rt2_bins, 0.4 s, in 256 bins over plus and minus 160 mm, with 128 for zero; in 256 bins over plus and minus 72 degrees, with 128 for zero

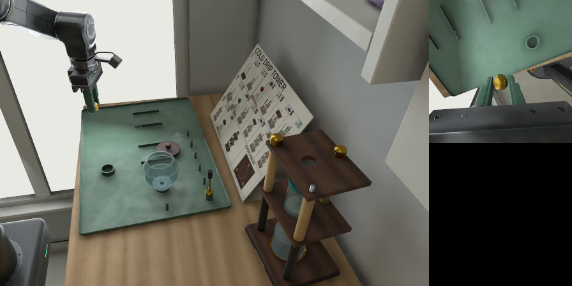R 291 419 168, 0 1 -100, -27 -96 0, 24. Base. Camera 416 -498 734, 19 76 -62, 97 -22 3

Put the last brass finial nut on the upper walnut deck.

0 170 61 171 128 127 123 253 128 128 128
